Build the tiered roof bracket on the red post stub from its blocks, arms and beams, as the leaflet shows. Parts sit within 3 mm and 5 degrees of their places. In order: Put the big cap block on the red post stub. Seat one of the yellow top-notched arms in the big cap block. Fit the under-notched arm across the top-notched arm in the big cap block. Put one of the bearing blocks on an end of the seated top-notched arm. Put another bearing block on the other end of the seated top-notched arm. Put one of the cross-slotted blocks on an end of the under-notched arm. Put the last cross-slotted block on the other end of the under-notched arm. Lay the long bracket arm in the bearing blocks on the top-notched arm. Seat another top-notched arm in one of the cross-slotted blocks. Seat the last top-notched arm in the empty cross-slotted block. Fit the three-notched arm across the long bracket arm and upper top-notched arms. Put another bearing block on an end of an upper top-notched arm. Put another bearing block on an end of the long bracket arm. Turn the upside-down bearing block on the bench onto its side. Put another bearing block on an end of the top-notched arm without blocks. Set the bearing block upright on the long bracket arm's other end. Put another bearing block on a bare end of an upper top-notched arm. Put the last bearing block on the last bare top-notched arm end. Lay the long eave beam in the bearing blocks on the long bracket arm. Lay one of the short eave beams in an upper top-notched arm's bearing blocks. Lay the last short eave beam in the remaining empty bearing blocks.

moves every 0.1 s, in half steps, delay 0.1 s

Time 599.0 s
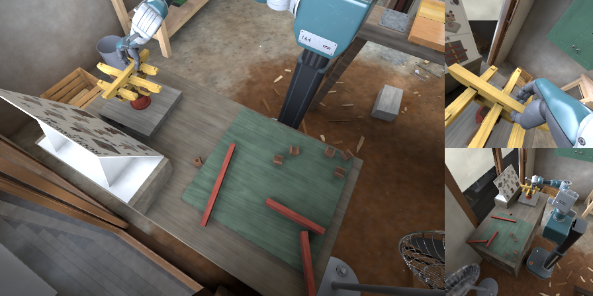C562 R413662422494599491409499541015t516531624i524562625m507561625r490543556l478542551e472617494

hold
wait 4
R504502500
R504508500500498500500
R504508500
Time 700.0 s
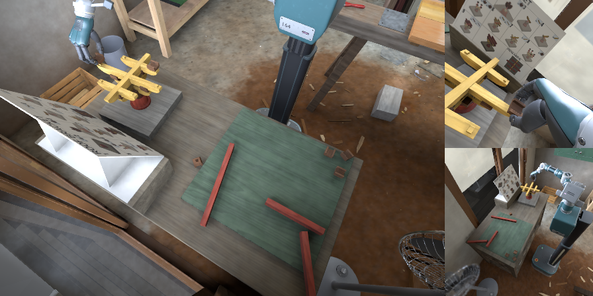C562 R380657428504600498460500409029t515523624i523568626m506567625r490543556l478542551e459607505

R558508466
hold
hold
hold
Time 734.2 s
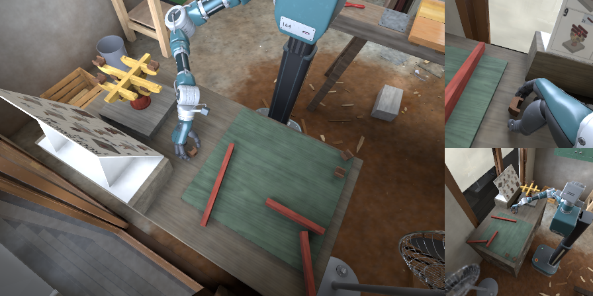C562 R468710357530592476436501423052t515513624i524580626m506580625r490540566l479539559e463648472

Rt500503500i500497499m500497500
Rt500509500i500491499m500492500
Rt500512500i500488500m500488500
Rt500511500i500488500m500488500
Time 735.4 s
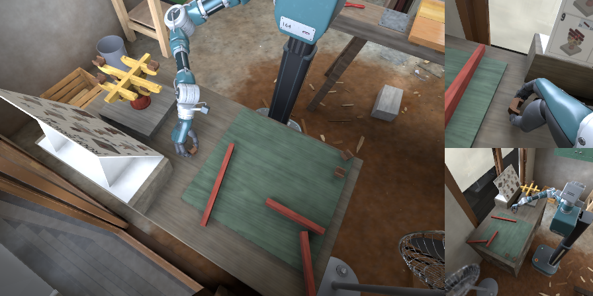C562 R467706357530592476436501423029t515524624i524568625m506568625r490540561l479540555e462645473

R509478499512500513500
R512486496519500522500r500501497l500500498
R512488496525500529500
R512490496527498530500
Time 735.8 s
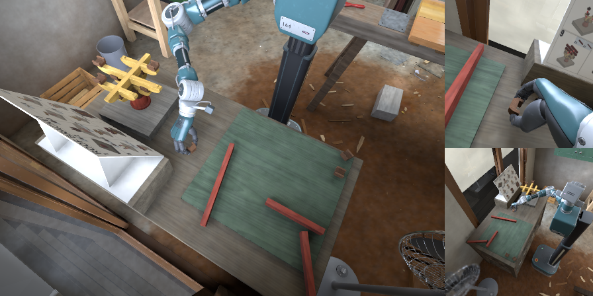C562 R467701356516598487435500424029t515524624i523568625m507569625r490541558l479540553e462642466

R512494496527498530500r500501498l500501499
R512496496527500531500
R512498496527500531500e525492422
R512498496527500531500e527488423
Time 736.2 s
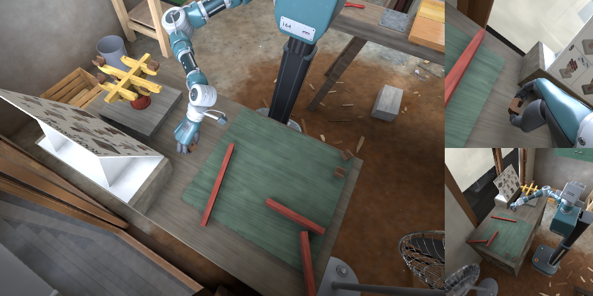C562 R468700356494600506435501424029t515524624i523568625m507569625r490542557l478541552e465639454

R512498496527500531500r500501499l500501499
R512498496525500531500
R512502496525500529500
R511502498527500531500
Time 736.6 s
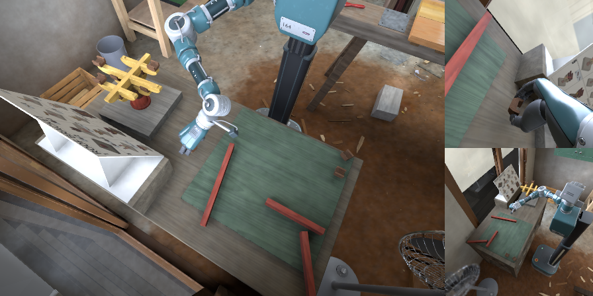C562 R468700355472593524435500424029t515524624i523568625m507569625r490542556l478542551e470636442

R511504498527500531500
R511506498527500531500
R511506498525500529500
R511506498525500529500e557508438
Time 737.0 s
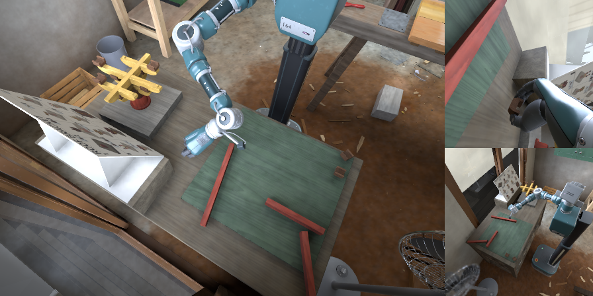C562 R469700355452578541435500424029t515524624i523568625m507569625r490542556l478542551e478636430

R511508498525500531500
R511510498524500528500
R510512502521500523500
R507514505513500516500
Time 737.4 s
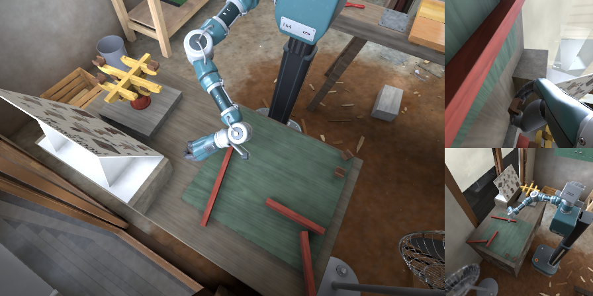C562 R469702355438557554435501424029t515524624i523569625m507569625r490542556l478542551e487638421

R505514504505500508500
R505512504503500503500
hold
R506504502
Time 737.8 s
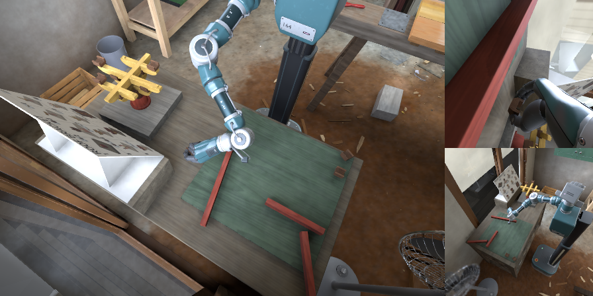C562 R469703355436554555435500424029t515524624i523569625m507569625r490542556l478542551e489639420

R506502502
hold
hold
hold
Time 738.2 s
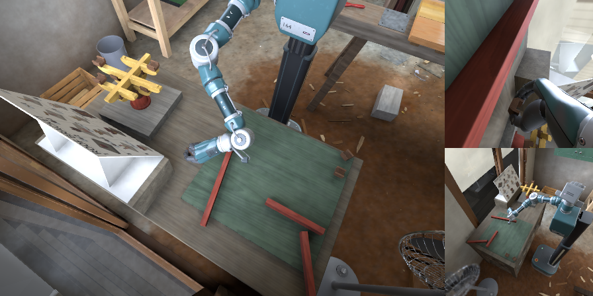C562 R469704355436554555435500424029t515524624i523569625m507569625r490542556l478542551e490639420

R505504504
R505508504
R505512504
R506512502
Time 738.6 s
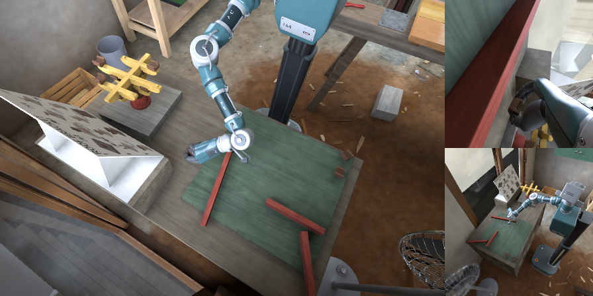C562 R469705355436554555435500424029t515524624i523569625m507569625r490542556l478542551e490640420

R506512502
R505512504
R505512504
R505512504
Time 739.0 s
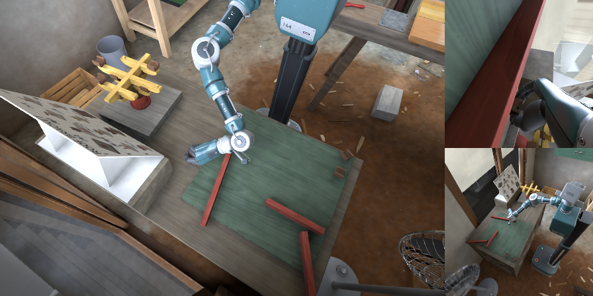C562 R469708355436554555435500424029t515524624i523569625m507569625r490542556l478542551e491642420

R505512504
R506512502
R506512502t502511498
R507510503
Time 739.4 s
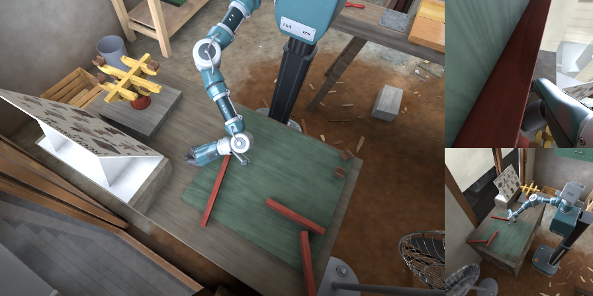C562 R469710355436554555435500424029t515524624i523568625m507569625r490542556l478542551e492643420

hold
R504498506
hold
hold
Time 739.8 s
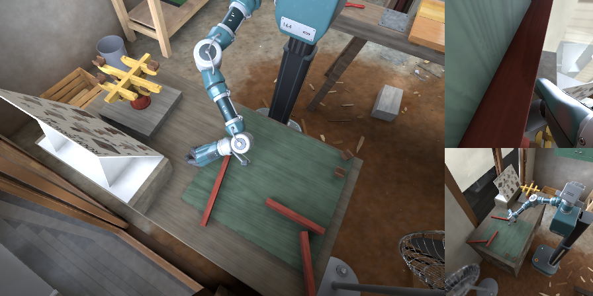C562 R469710355436554555435500424029t516525624i523569625m507569625r490542556l478542551e492643420

hold
hold
hold
R506500502t501506499i500497500m500497500
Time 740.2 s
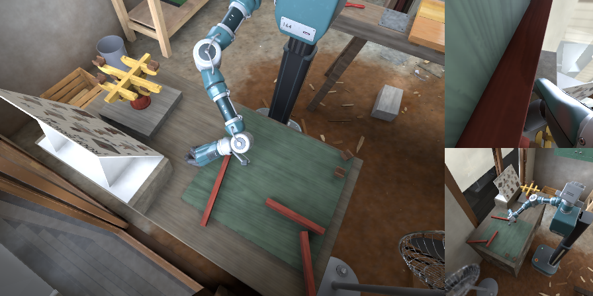C562 R469710355436554555435500424029t516525624i523569625m507569625r490542556l478542551e492643420

Rt500501500i500499500m500499500
Rt500499500i500501500m500501500
Rt500498500i500502500m500502500
Rt500498500i500502500m500502500
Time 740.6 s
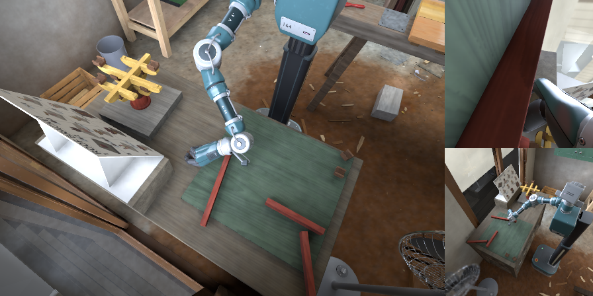C562 R469710355436554555435500424033t515523625i524570626m507570625r490542556l478542551e492643420

R505494504t500498500i500503500m500503500
R506472502t500493500i500507500m500508500r500498502l500499501
R506450502498500499500t500490500i500510500m500510500r500498506l501497503
R505446504494500493500l501498505
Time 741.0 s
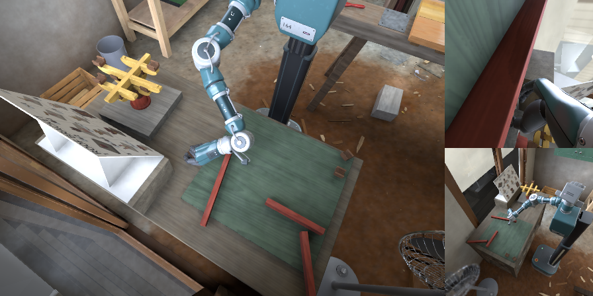C562 R469704354436555554435500424046t515516625i524577626m507578625r490541558l478541552e490640420

R503452503489500485500i500505500m500504500
R500462504479500475500r500500502l500500502
R500468506470502465500r500500502l500500502
R500472506466502459500r500500502e451488550
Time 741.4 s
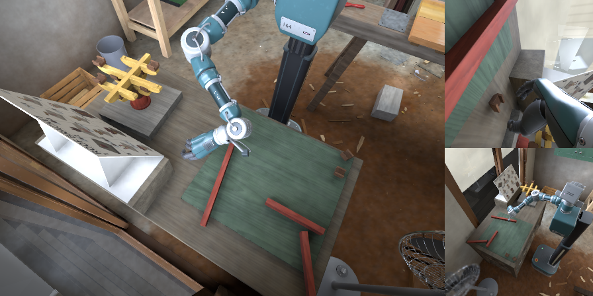C562 R469696354447573544435500424055t515512625i524582626m507582625r490540563l478540556e480636428

R500476506465500457500r500500502l500500502
R502482507463500456500r500500502l500500502
R502488507463502456500r500500502
R500492506465500457500
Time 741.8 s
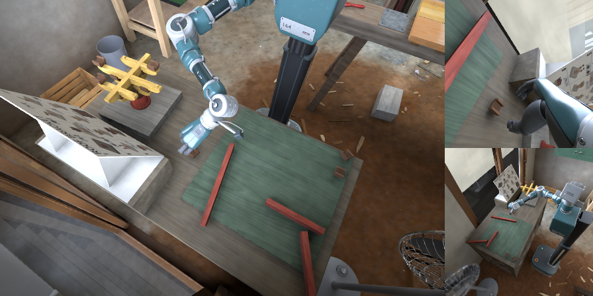C562 R469693355475594521435500424056t515511625i524582626m507582625r490540565l478540559e468635443

R500496506468500460500l501500501
R502506507473500469500
R504516506481500478500e496520526
R506532502492500488500e506518502
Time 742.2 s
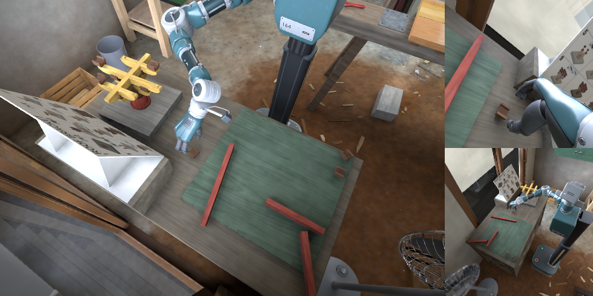C562 R469694355498600501435500424056t515511625i524582626m507582625r490540566l479540559e464638456

R506540500
R508530501
R507512503500500500500
hold
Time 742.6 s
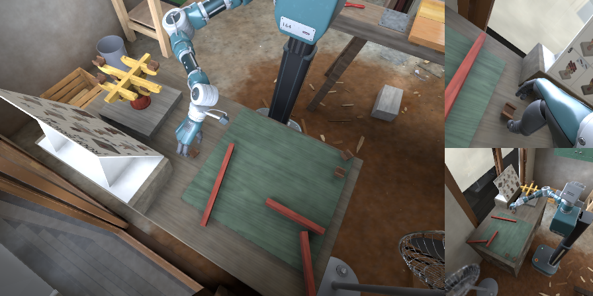C562 R469699355500600500435500424056t515511625i524582626m507582625r490540566l479540559e464640457

hold
hold
R504524501502502501500
R504544501
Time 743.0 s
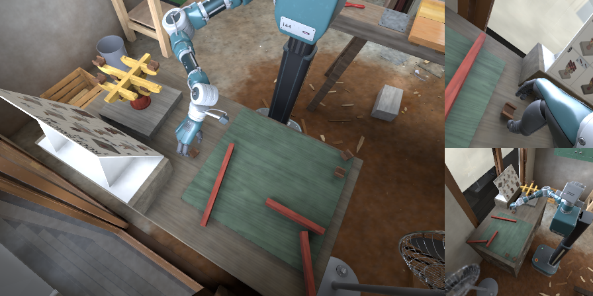C562 R469701355500600500434500425056t515511625i524582626m507582625r490540566l479540559e464641457

R503552503
R503544503
R505528504
hold
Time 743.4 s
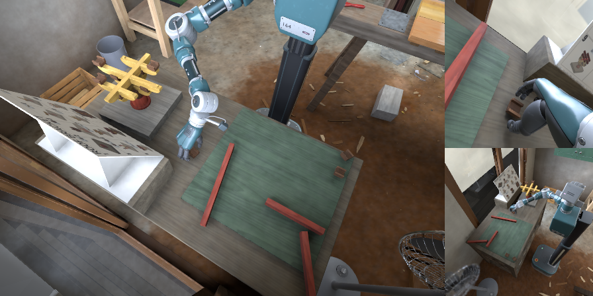C562 R469710355500600501434501425056t515511625i524582626m507582625r490540566l479540559e466645457

hold
hold
Rt500506500i500495500m500494500
Rt500511500i500489500m500489500
Rt500512500i500488500m500488500
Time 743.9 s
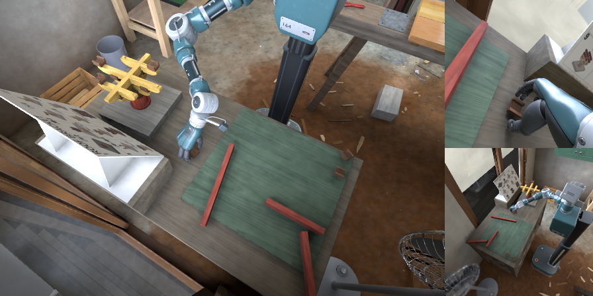C562 R469710355500600500434500425045t515516625i524577626m507576625r490540566l479540559e466645457

Rt500511500i500487500m500488500
Rt500509500i500494500m500495500
Rt500500499i500498499m500499499
Rt500505498i499497498m499498498r500500499l500500499
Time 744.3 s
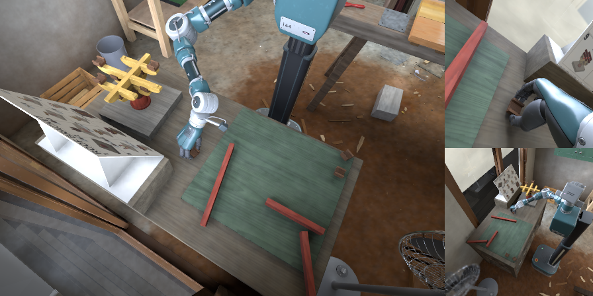C562 R469709355500600500434500425032t515522625i524569626m507569625r490540566l479540559e466645457

Rt501510497i499495498m499495498r500500497l500500497
Rt501513497i499494499
Rm500495499r500500497l500500497
R506488502r500500497
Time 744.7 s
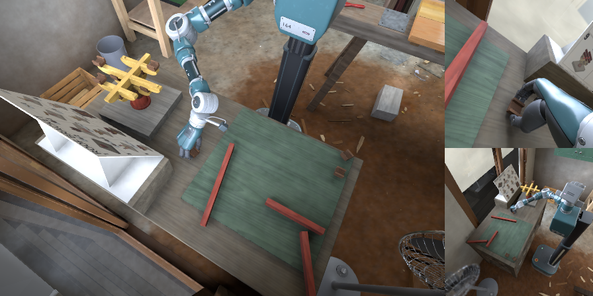C562 R469710355500600500434500425030t515524624i524569625m506568625r490540563l479540556e466645457

R506462502l501501498
R502440507m500494498r500500497l501501498e495474485
R496432516e491470496
R484426532502496501500r500500497l500500498e484466515
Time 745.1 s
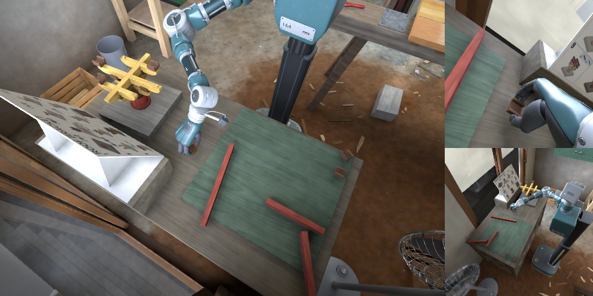C562 R468698356500600500434500425030t515524624i524568625m506568625r491540560l479541554e463640459

R472414551503490499500e477460538
R461408564501488498500r499501498l500500498e476454553
R459408570500488500500
R458410572500488500500
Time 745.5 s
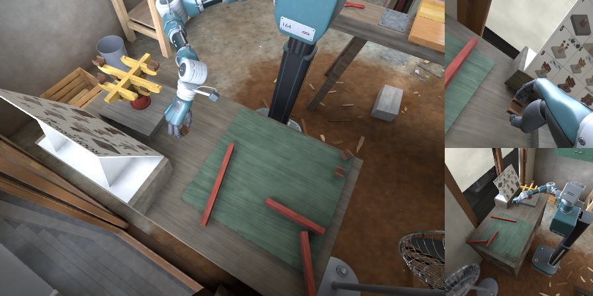C562 R459679369500600500440500420029t515524624i524568625m507568625r490541557l479541552e457629474

R458410572503488499500r500501499l500501499
R455412575503488499500
R454418577500486500500
R452424576500486500500r500502499
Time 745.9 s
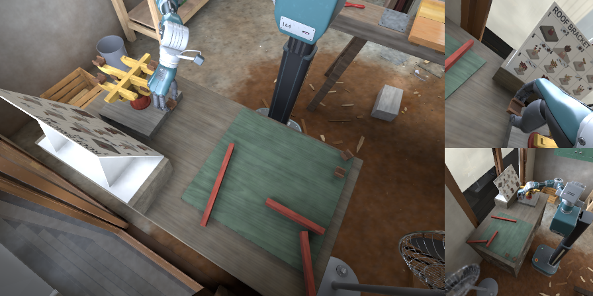C562 R449661385500600500448500415029t515524624i524568625m507568625r490542556l478542551e456621492

R452432576500486500500
R461452564501488498500
R474478546501492498500
R488504525
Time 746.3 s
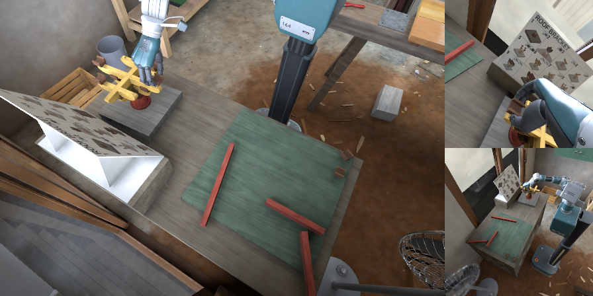C562 R439651399500600500455500411029t515524624i524568625m507568625r490543556l478542551e459617506

R499524508
R504528500
R504520500
R506508500
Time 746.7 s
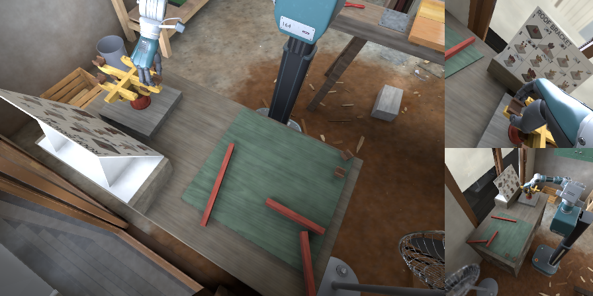C562 R438655399501600500456500410029t515524624i524568625m507568625r490543556l478542551e459618508

R506502500
hold
hold
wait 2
R503502503499496502500
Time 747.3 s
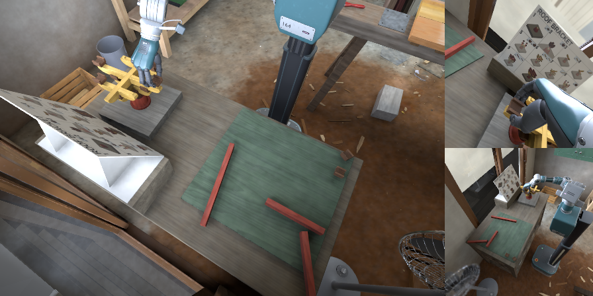C562 R439656399500600500456500410029t515524624i524568625m507568625r490543556l478542551e459618508

R500506506497494503500
R500508504497496501500
R502506501
hold
